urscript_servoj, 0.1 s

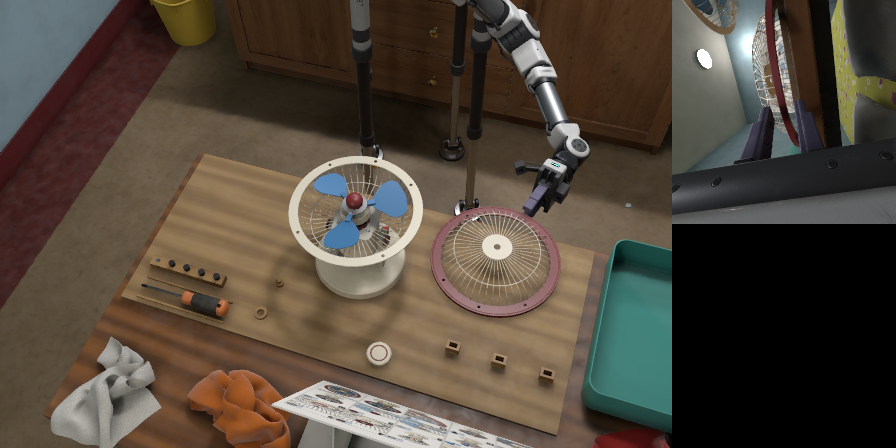R joints -107 41 101 92 32 48 16, 726 163 11, 77 -61 16, 12 -9 -99, 24. Torso joints 682. Base. Camera 1592 -174 1297, -56 -5 -83, 4 100 -8
servoj([-1.8728, 0.7186, 1.7627, 1.6122, 0.5639, 0.8370, 0.2768])
rq_move(199)
set_torso([0.682])
set_base([0.000, 0.000, 0.0000])

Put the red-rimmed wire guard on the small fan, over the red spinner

servoj([-1.8415, 0.7164, 1.7513, 1.6136, 0.5684, 0.8095, 0.2722])
set_base([0.000, 0.000, 0.0004])
